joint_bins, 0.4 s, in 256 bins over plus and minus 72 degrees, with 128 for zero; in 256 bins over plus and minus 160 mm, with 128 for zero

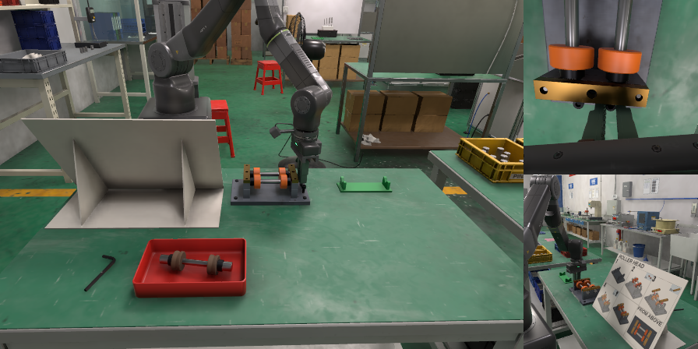R joints -49 62 73 0 45 -46, 490 389 44, 0 0 -100, -100 -7 0, 12. Torso joints 532. Base. Camera 1335 141 504, -88 13 -46, 14 99 2

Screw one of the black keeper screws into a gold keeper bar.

128 125 129 128 130 128 1 128 128 128 128
